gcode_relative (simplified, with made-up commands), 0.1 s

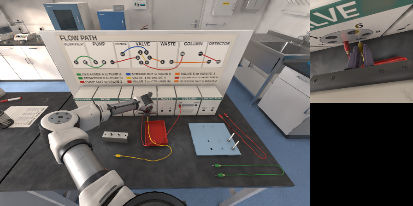R 848 47 60, 50 0 -87, 1 -100 0, 11. Base. Head 0 41. Camera 254 0 667, 75 0 -66, 0 -100 0

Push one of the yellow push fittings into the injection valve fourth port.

G91 G1 X3.8 Y-0.3 Z-0.3 A0.0 B0.0 C0.0 S0.0
